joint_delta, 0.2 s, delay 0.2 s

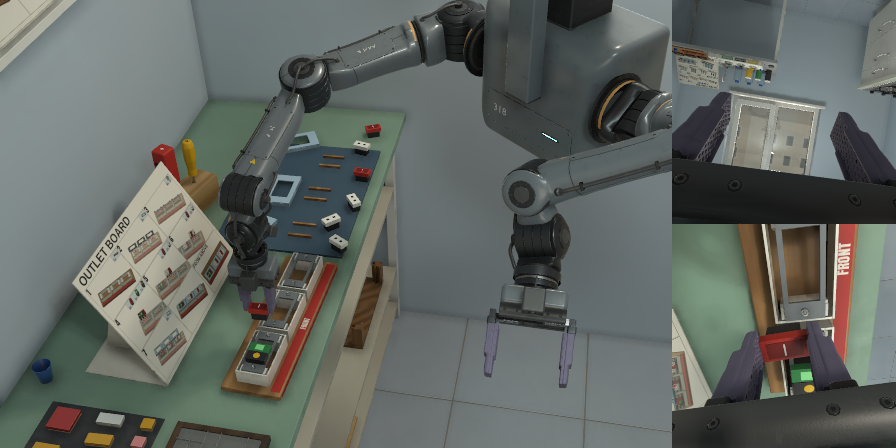R joints 82 25 -106 60 -70 3 83, 594 -240 110, 0 0 -100, -68 73 0, 42. L joints 143 47 -147 129 -81 -39 -156, 511 431 420, 66 56 -50, -64 77 0, 94. Torso joints 603. Base. Camera 1185 1031 1403, -42 -66 -62, -82 57 -7

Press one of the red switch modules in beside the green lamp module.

R483391495365499523525490 L501501500500501501499500 B500500500
